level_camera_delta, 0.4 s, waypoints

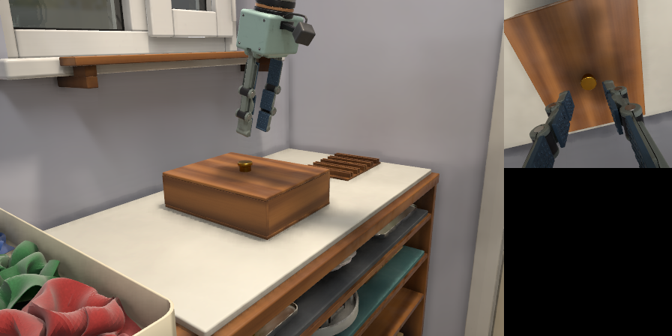R 2 119 731, -19 97 16, -64 0 -77, 42. Camera 1080, -1 27 96, 100 3 0

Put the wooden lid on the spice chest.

R526484478499500498500
